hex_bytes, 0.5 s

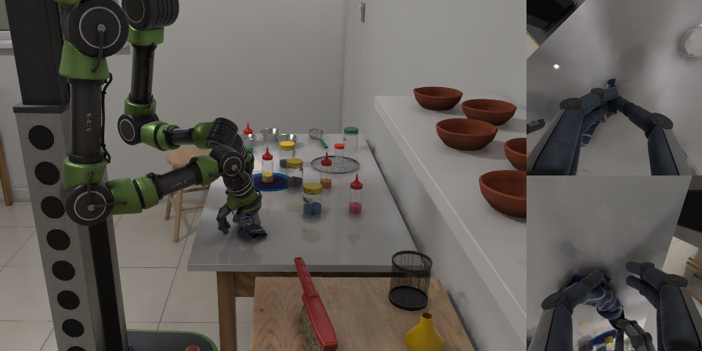R -83 699 1350, -24 91 33, -96 -28 7, 31, tips 0 -25 146, 12 24 146, -12 24 146. L -72 681 1500, 0 100 0, 67 0 74, 0, tips 0 5 142, 12 -3 144, -12 -6 145. Base. Camera 728, 0 37 93, 100 1 0

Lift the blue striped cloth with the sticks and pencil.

7AE7C481A800800800C03800800800800800800800800800800800800800800800FFF800800800800800800800800800800800800
